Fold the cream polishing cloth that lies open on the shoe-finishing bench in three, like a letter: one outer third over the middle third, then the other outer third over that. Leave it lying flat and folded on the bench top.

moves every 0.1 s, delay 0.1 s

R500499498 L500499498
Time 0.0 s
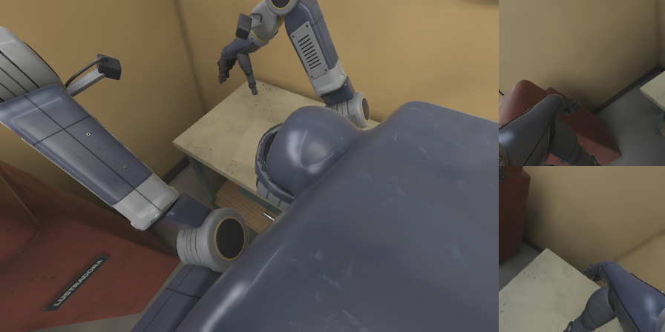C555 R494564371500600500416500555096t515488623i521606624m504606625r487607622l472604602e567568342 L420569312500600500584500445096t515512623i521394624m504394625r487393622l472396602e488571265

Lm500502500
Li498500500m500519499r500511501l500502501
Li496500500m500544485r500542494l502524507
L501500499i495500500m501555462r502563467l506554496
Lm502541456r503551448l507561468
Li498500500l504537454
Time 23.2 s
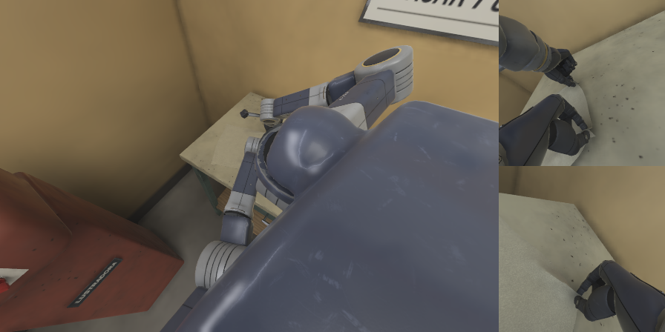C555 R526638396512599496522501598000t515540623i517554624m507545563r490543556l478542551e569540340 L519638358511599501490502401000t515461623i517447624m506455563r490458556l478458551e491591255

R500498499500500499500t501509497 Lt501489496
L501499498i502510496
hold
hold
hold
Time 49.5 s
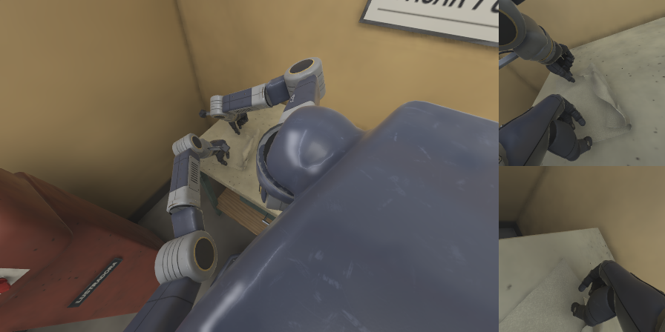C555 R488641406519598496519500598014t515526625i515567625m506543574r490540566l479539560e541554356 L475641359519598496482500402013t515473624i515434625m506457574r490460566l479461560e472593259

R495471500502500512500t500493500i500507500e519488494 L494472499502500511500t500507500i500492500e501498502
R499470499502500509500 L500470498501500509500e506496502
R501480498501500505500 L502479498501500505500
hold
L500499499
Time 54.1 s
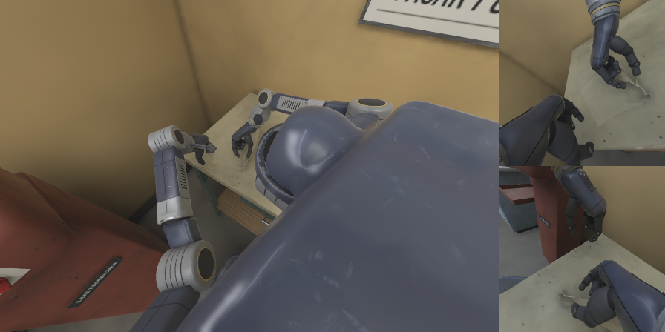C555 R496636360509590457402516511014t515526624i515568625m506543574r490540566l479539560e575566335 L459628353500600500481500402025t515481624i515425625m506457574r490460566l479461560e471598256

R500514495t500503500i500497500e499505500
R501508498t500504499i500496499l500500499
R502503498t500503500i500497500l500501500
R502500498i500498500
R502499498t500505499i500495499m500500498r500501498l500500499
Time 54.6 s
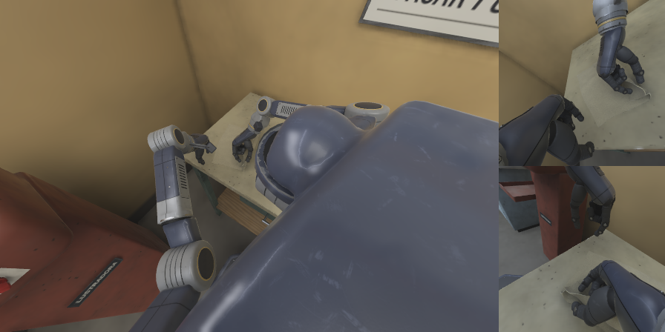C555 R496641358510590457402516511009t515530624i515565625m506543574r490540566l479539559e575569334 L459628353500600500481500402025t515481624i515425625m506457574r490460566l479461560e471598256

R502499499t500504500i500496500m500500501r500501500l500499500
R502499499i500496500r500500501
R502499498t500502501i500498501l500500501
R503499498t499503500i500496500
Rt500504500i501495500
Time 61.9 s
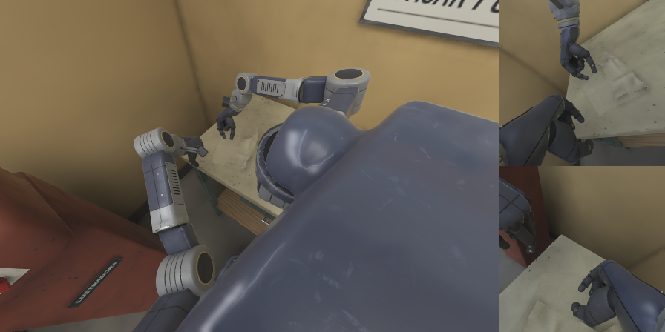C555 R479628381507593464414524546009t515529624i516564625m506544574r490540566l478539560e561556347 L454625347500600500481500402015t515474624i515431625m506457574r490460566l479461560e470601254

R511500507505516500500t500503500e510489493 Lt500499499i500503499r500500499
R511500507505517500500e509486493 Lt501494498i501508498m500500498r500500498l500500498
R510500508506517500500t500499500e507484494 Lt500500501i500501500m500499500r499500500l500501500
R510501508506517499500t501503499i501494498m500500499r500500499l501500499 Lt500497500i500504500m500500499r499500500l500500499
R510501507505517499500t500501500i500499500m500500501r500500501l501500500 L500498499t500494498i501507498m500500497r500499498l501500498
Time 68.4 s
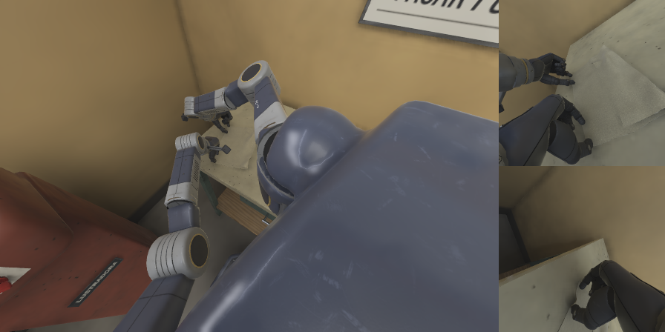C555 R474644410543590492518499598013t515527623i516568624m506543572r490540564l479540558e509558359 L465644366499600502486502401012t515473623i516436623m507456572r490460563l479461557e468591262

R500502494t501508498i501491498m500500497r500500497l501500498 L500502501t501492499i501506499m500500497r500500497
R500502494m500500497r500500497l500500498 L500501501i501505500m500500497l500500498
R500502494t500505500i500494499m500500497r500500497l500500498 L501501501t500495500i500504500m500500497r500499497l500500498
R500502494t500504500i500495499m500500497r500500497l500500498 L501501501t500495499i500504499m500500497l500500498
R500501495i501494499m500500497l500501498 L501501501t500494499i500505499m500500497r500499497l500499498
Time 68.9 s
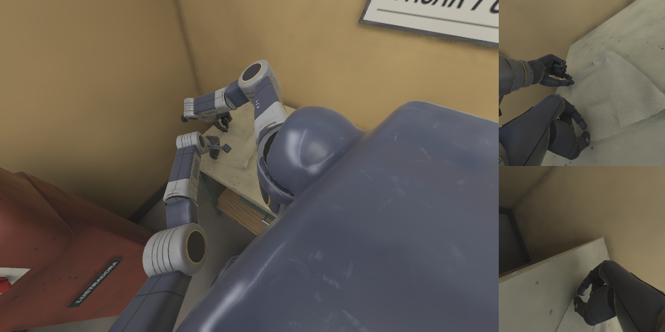C555 R473644409543590493518499598000t516539621i516557623m506543567r490540560l479540554e510558359 L465644367499600502486502401000t515463622i517444623m507456566r490459559l479460554e467588263

R500502495t501504499i501494499m500500497r500501498l500501498 L500501501t501493499i501506499m500500497l500499498
R500502494m500501498l500501498 L500501501m500499498r500499498
Rt501504499i501494499m500501498r500501498 Lt501492498i501507498m500499498l500499499
R500502496t501505499i501494498m500501499r499501499l500501499 L501502499t502491498r500499499l500499499
Ri501493498m500501499r499501499 Li501508497r500499499
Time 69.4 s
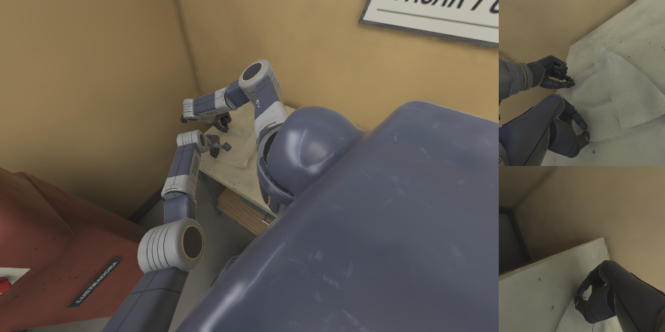C555 R473644408543590493518499598000t516540622i517556623m506544563r490541557l478541551e510558359 L466644369499600502486502401000t515463623i517446623m507455563r490458556l478458551e466585265

Rt500506499r499501499 Lt502491497
Rr500502499 Lt501494498
Ri501492498
Rt501506498
Rt501507498
R500503497i502491497
hold
Rt501508497
R500502497499500502500i501490497 L500500498500500501500
R502496497500500507500 L502495498501500506500
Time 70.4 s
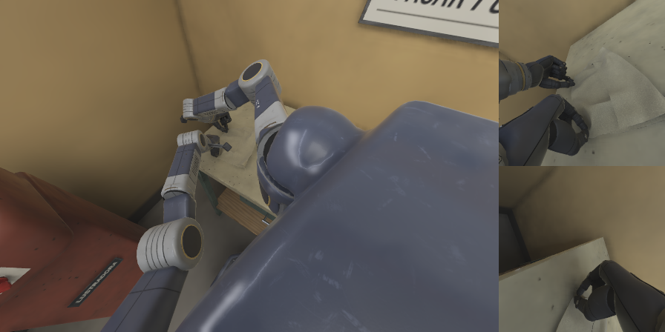C555 R473643408543590493518499598000t516540623i517556624m506545562r490543556l478542551e510558359 L465644369499600502486502401000t515458622i517449622m507455563r490457556l478458551e466585265

R504489496501500512500 L504489498502501511500
R506484497503500514500t501509497 L506485497503501514500i501506498
R507485497503500512500t500505498i501495498 L507486496504500513500
R504491497501500507500t500502500i500498500m500500501e513493500 L504492496502500507500t500503502i499495503m499501512r500503510l501503509
R501497498r500500501l500500501 Lt500502503i499496503
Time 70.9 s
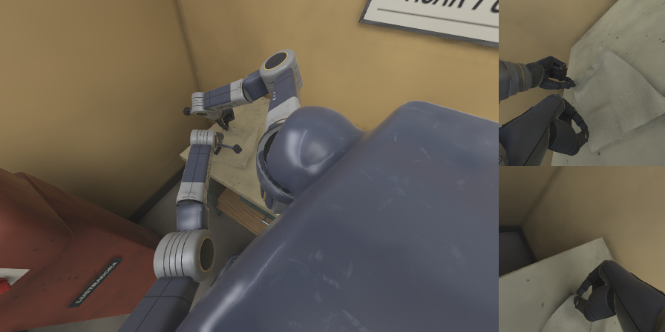C555 R474638406524597496518500598000t515539623i516555624m506545562r490543556l478542551e524551359 L467639368479598507485503401000t515459622i517447623m507456565r490458558l478459553e471591261

Rm500500502 Lt500501502i499498502
Rt500504499i500496499r500499501 Lt500497501i500503501
Ri501496499r500499501l501499501 Lt500496500i500505500
Lt500497499i500503499
L500500497500500498500t500500499i500500499
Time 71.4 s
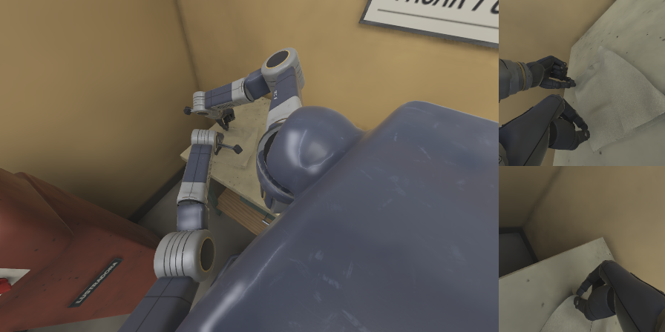C555 R475639406524597495518501598000t515539623i516555625m506545564r490542558l478541552e524551359 L467639368479598506485503401000t515459625i516446626m506456574r490460566l479461560e472590261

Rm500499501 L497502496499500494500t500506500i499494500
L495503496498500492500t501510500i499489500
L495502497498500491500t501510500
L495502497499500491500t500507500i499490499
L496502496499500492500i499495500
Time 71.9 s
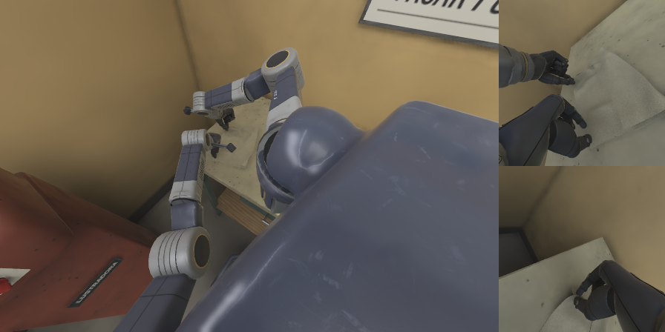C555 R475639406524597495518501598000t515539623i517555625m506544565r490542558l479541553e524551359 L465640367492600504485502401007t515469625i516439626m506456575r490460566l479461560e470590262

L497504496499500494500
L499506498i500499500
L500507498
L500506498
L500504495
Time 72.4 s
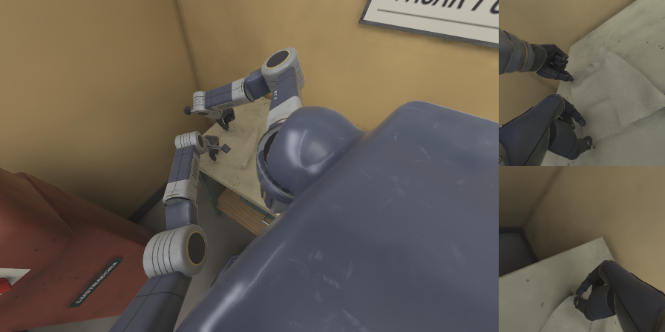C555 R475639406524597495518501598000t515539623i517555625m506544565r490542558l479541553e524551359 L465643367499600503485502401010t515471625i516436626m506456575r490460566l479461560e467589262

L501504490
L501503488
L501503487t500503500i499499499
L501501490t500506500i499497499
L501497495i499498500
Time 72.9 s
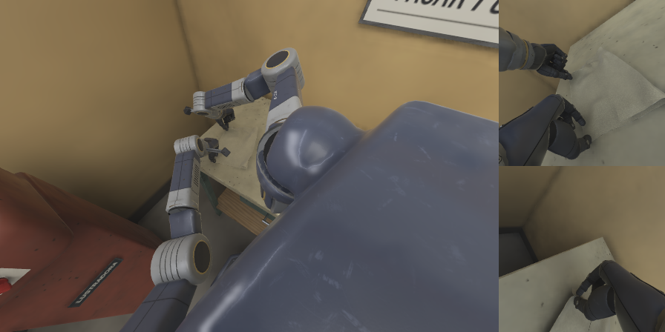C555 R475639406524597495518501598000t515539623i517555625m506544565r490542558l479541553e524551359 L465644363499600503485503401008t515469624i515435625m506456575r490460566l479461560e469594259

L501496500t501510500i500494500
L501496502t501506500i500497500
L501497501t500504500i500495500
L501498501
L500499501499500500500t500503500i500495500
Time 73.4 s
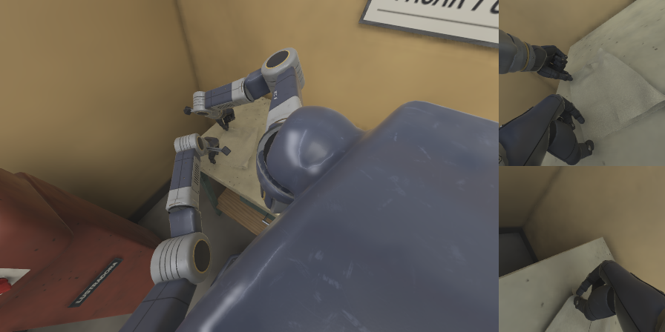C555 R475639406524597495518501598000t515539623i517555625m506544565r490542558l479541553e524551359 L465643364499600503485502401022t515479624i515429625m506456575r490460566l479461560e469593260

L500499501
L500499500
L501502499
L501504498
L501504498
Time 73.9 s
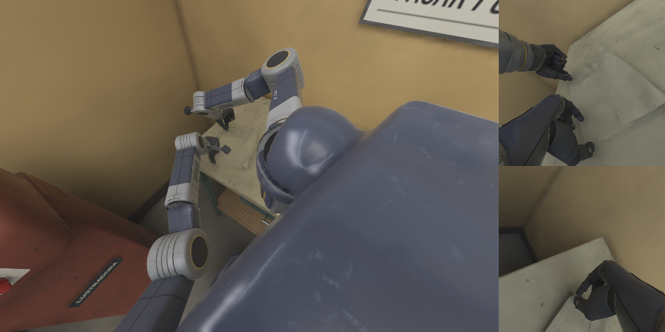C555 R475639406524597495518501598000t515539623i517555625m506544565r490542558l479541553e524551359 L465643365499600502485501401026t515481624i515425625m506456575r490460566l479461560e468591261

L500503498
Lt500499501
L500503498t500497500i500502500m500500499
L501503500t500491499i500508499m500500497r500499498l500500498
L501503501t501485498i501513498r500500497l501500497
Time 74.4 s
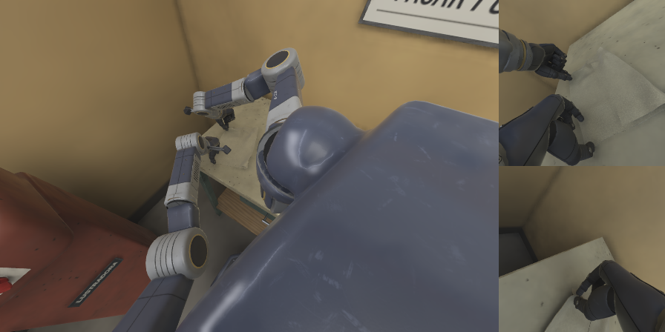C555 R475639407524597495518501598000t515539623i517555625m506544565r490542558l479541553e524551359 L465644365499600502485501401025t515481624i515426625m506456574r490460566l479461560e468591262

L501503501t501485498i501513498m500500497
L501503500t501488498i501511498m500500497r500500497l501499497
L501502500t501491498i501508498m500500497r500500497
L501502500t501493499i501507499m500500497l500500498
L501502500t500495499m500500497r500500497l500500498
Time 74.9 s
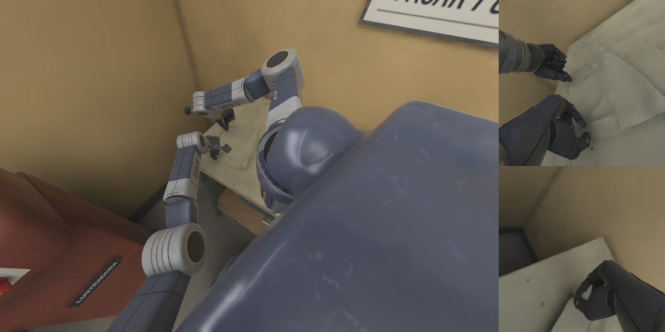C555 R475639406524597495518501598000t515539623i517555625m506544565r490542558l479541553e524551359 L466644367499600502485502401000t516463622i517442622m506456568r490460561l479460555e467587263

L501501500t500496499i500505499m500500497l500500498
L500501500t500495499i500505499m500500497r500499497l500499498
L501501500i500505499m500500497l500499498
L501501500t501494499m500499498
Li501505499r499499499l500499499
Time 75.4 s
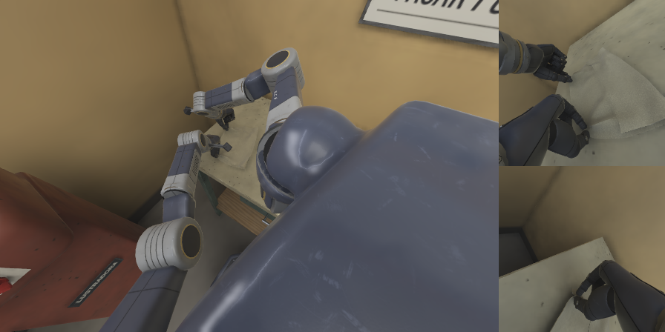C555 R475639406524597495518501598000t515539623i517555625m506544565r490542558l479541553e524551359 L466644369499600502485502401000t515461622i517445623m506456564r490459557l479459552e466584265

Lt501493498i501506498m500499499l500499499
Lt501493498r500499499
Lt501492498r500499499
L500502498r500498499
Li501507498
hold
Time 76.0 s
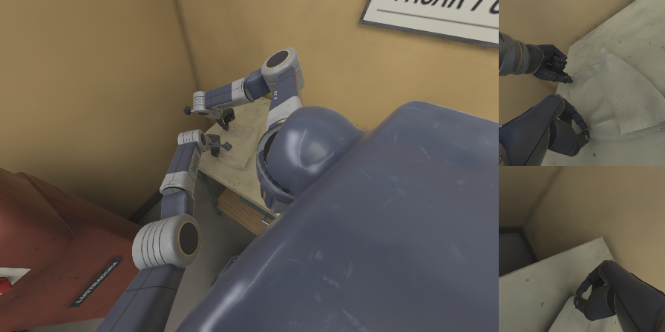C555 R475639407524597495518501598000t515539623i517555625m506544565r490542558l479541553e524551359 L466644369499600502485502401000t516461622i517445623m506455563r490457556l478458551e465582266

hold
Lt501492497
Lt501491497i501508497
L500502497500500501500
L501498497501500505500
L502492496502501510500
L505487496503501512500
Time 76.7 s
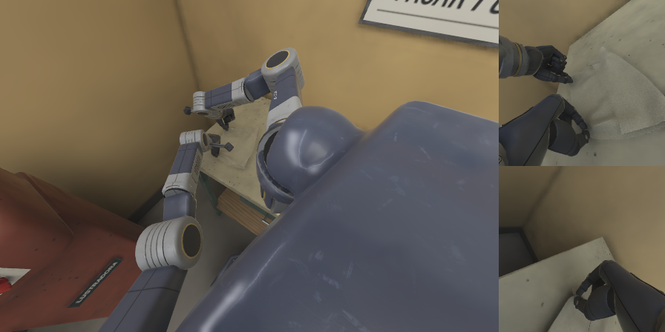C555 R475639406524597495518501598000t515539623i517555625m506544565r490542558l479541553e524551359 L466644369494600503485502401000t515461623i517446623m506455562r490457556l478458551e466583265

L507485496503500513500
L506490496502500509500
L503495498
hold
hold
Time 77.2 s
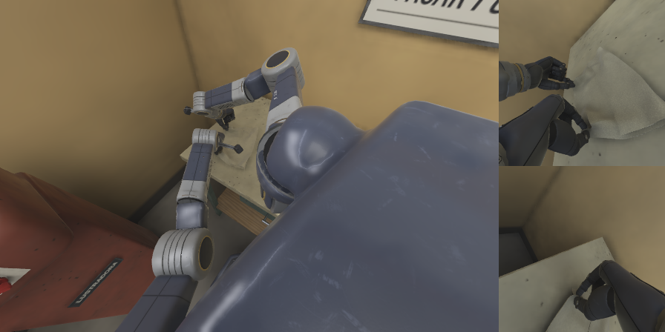C555 R475639406524597495518501598000t515539623i517555625m506544565r490542558l479541553e524551359 L467639368479598506484503401000t515461623i517446623m506455562r490457556l478458551e471589262

hold
hold
hold
hold
hold
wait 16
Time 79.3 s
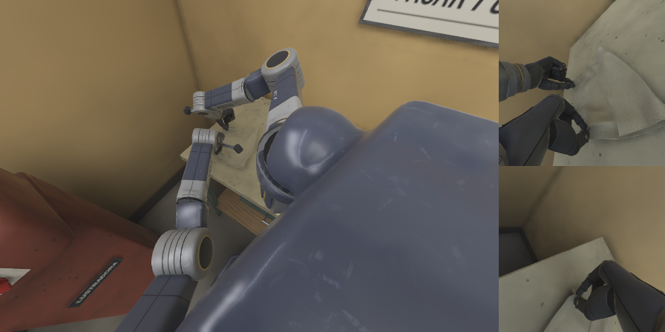C555 R475639406524597495518501598000t515539623i517555625m506544565r490542558l479541553e524551359 L467639368479598506484502401000t515460622i517446623m506455562r490457556l478458551e471589262

hold
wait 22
R506494498502501506500 L504494496502501506500
R512489497503501512500 L508489495504501512500
R517487496503500514500 L514488494505501514500
R519487496502500514500 L516488494505501514500e514509492
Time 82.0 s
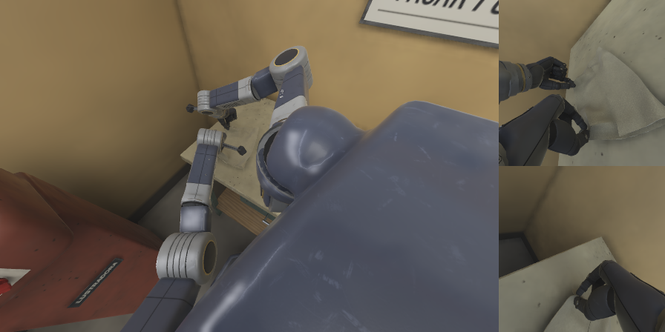C555 R477637406515599497519500598000t515539623i517555625m506544565r490542558l479541553e532550358 L469637368471595509483504402000t515460622i517446623m506455562r490457556l478458551e474592260

R520490495502500514500e541494488 L517491494505502513500
R521492495503500514500e541495485 L517494494505502512500
R521495495503500514500 L517496494506502512500
R521498494502500514500 L518499494506503513500
R521500495502500514500 L518501494506504513500
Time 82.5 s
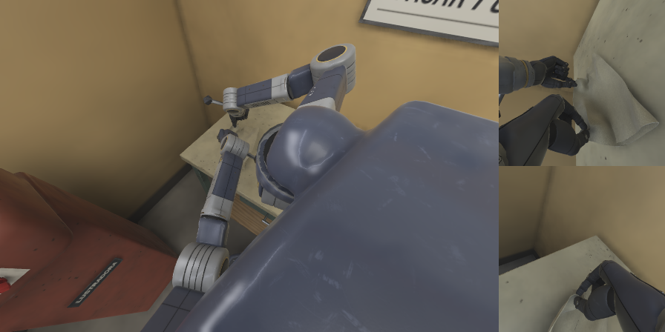C555 R487632404488599502519500598000t515539623i517555625m506544565r490542558l479541553e554547351 L477632366449584519478509403000t515460622i517446623m506455562r490457556l478458551e479598255

R520502496503500514500 L516504492506504512500
R516504496503500513500e530515478 L512505492506504512500
R513506497503500513500e525517479 L509506493507504513500e500506496
R510507498503500514500e522520478 L507508494507505513500e499509491
R508506498502500513500e519522479 L506508494506506511500
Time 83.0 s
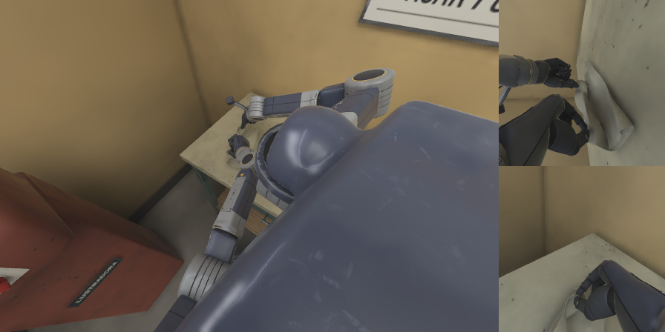C555 R495634403463593507518500598000t515539623i517555625m506544565r490542558l479541553e572554339 L484634364432566533468513406000t515460622i517446623m506455562r490457556l478458551e480604250

R506506498501500508500e511518486 L504507494504504507500
R503505500501500504500e503510495 L501504496
L499503497501500501500
R500500499
L500499498500500500500
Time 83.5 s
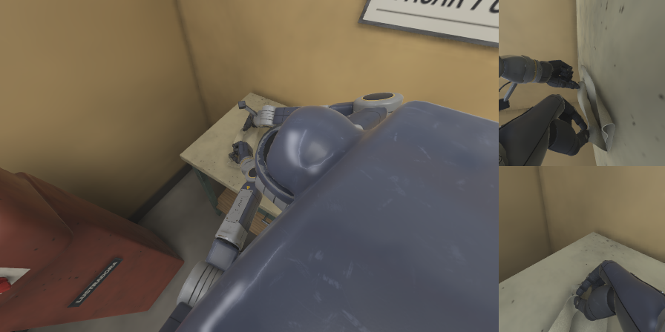C555 R497637403451587508518501598000t515539623i517555625m506544565r490542558l479541553e577561333 L485637362428555541461516409000t515460622i517446623m506455562r490457556l478458551e479608246

hold
hold
hold
hold
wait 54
R503497500500500498500 L503497497501500502500
